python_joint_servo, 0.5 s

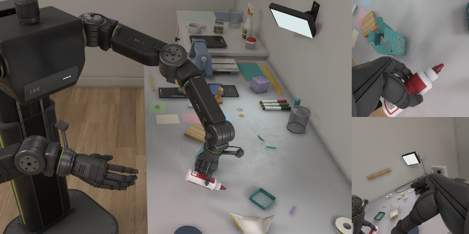R joints 35 48 -33 117 -124 38 -109, 549 -97 1078, 16 87 -46, 98 -9 16, 81, tips 13 -10 103, 18 89 104, 3 89 105, -11 90 102, -24 88 86. L joints 82 24 -116 47 -72 76 -38, 602 228 829, 15 -49 -86, 53 -69 49, 34, tips 14 -16 104, 18 -63 105, 4 -62 105, -11 -62 102, -23 -59 91. Torso joints 742. Camera 1042 -528 1685, -50 65 -57, 76 64 6
right.servo_j([0.604, 0.831, -0.578, 2.044, -2.167, 0.669, -1.898])
right.gripper.move(0.081)
right.move_thumb(0.013, -0.010, 0.103)
right.move_index(0.018, 0.089, 0.104)
right.move_middle(0.003, 0.089, 0.105)
right.move_ring(-0.011, 0.090, 0.102)
right.move_little(-0.024, 0.088, 0.086)
left.servo_j([1.437, 0.419, -2.018, 0.825, -1.253, 1.318, -0.660])
left.gripper.move(0.034)
left.move_thumb(0.014, -0.016, 0.104)
left.move_index(0.018, -0.063, 0.105)
left.move_middle(0.004, -0.062, 0.105)
left.move_ring(-0.011, -0.062, 0.102)
left.move_little(-0.023, -0.059, 0.091)
torso.move(0.742)

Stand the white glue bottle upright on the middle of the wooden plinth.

right.servo_j([0.604, 0.830, -0.578, 2.044, -2.169, 0.670, -1.897])
left.servo_j([1.322, 0.765, -1.679, 0.975, -0.913, 1.232, -1.170])
left.gripper.move(0.020)
left.move_thumb(0.014, -0.042, 0.097)
left.move_index(0.017, -0.047, 0.102)
left.move_middle(0.004, -0.053, 0.103)
left.move_ring(-0.010, -0.059, 0.102)
left.move_little(-0.023, -0.058, 0.091)
